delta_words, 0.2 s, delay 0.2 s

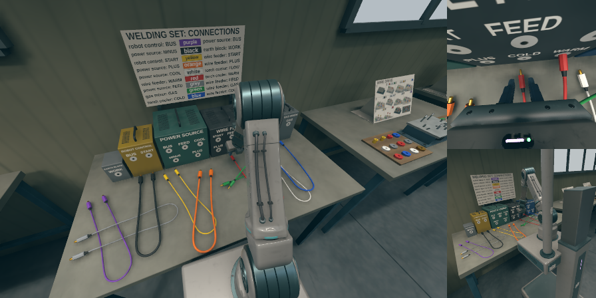R 56 624 653, -13 92 37, 94 0 33, 29. Base. Camera 680, 0 67 74, 100 0 0

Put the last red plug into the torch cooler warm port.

R right 1 down 31 tipaway 2 ccw 2 B500500500
